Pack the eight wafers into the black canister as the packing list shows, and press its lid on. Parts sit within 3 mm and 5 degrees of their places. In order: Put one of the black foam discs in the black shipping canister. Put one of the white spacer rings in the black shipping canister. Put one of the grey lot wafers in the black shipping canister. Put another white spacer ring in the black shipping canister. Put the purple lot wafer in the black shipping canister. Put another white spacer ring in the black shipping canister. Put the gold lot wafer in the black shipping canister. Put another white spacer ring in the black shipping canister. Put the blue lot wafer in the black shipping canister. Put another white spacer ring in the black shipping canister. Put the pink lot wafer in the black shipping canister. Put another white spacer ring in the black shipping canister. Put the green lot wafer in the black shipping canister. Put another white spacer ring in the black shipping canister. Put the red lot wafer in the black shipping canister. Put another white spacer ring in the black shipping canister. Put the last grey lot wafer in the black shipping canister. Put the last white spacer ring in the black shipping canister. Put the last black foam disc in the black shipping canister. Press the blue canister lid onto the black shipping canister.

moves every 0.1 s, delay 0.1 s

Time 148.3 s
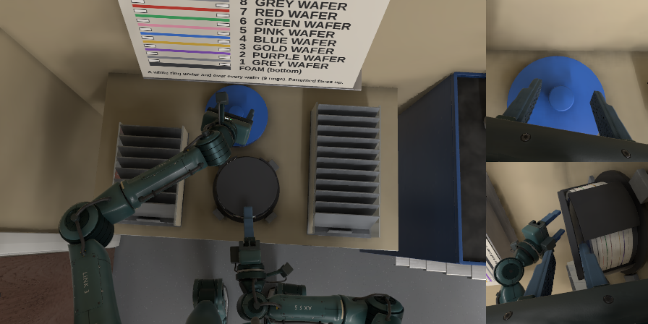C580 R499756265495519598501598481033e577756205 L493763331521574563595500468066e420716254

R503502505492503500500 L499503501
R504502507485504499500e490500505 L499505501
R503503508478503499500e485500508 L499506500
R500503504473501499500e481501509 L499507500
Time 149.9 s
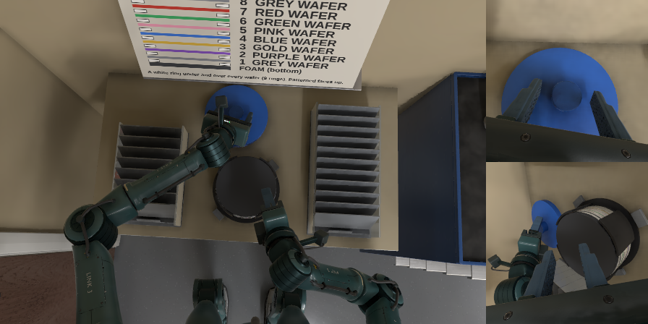C580 R516743276484569570522572434033e581751215 L492772331521575563595500468066e421719253

R557500526501500496500 L500504500
R556498522498500498500 L500504500
R551495517495500501500 L500504500
R541492511493499503500e525485495 L500504500
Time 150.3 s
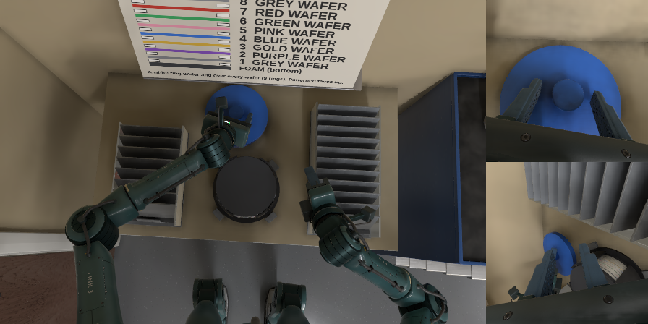C580 R542742286485573567523569431033e600743210 L492774331521574563595500468066e421720253

R527491504492499504500 L500504500
R515493501494499503500
L500501500
hold
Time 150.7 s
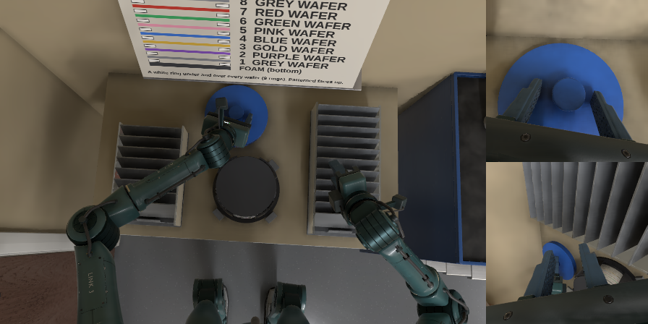C580 R548740287482576562522564427033e604740210 L492774331521574563595500468066e421720253

hold
hold
L500500500500500500460
L500500500500500500460
L500500500500500500460
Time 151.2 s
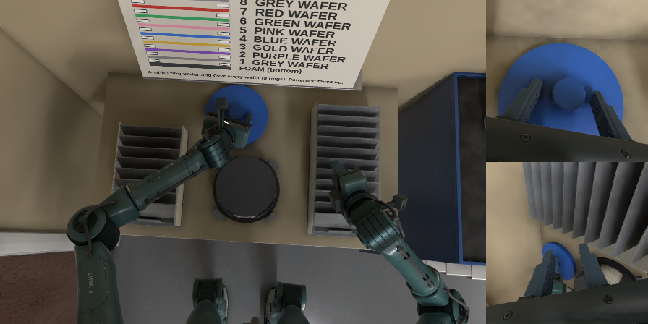C580 R548740287482576562522564427033e604740210 L492775331521574563595500468056e421720253

L500500500500500500460
L500500500500500500460
L500500500500500500460
hold
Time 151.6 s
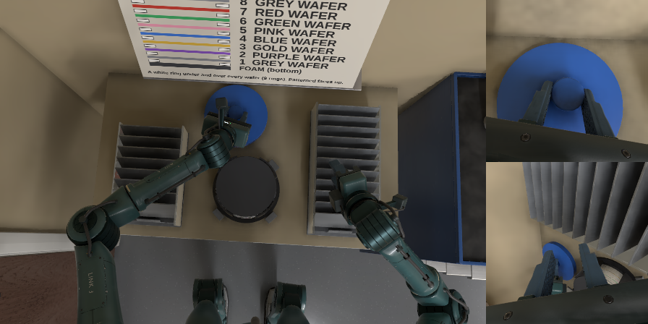C580 R548740287482576562522565427033e604740210 L492775331521574563595500468038e421720253

hold
L500495499
L500485498
L500473497
L501465495
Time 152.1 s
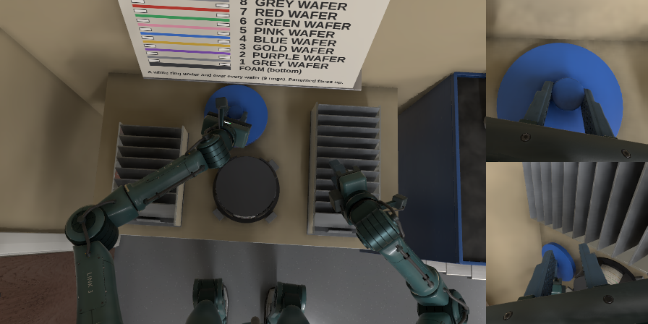C580 R548740287482576562522565427033e604740210 L492770331521574563595500468038e420718253

L502461488
L503461478
L505470465
L507485452
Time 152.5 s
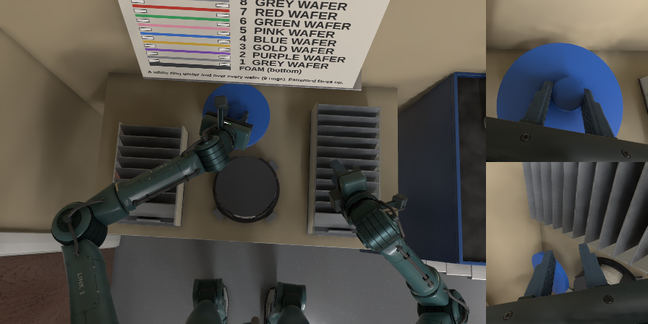C580 R548740287482576562522565427033e604740210 L493754323521574563595500468038e415713254

L508496443
L509501440
L509501443
L508501449
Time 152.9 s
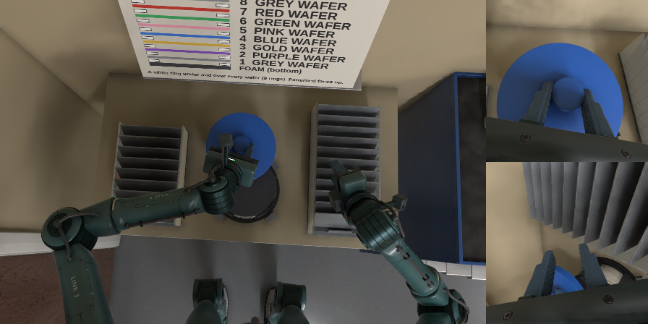C580 R548740287482576562522565427033e604740210 L497751295521574564595500468038e412716251

L506501458
L504501471
L503501483
L502501493
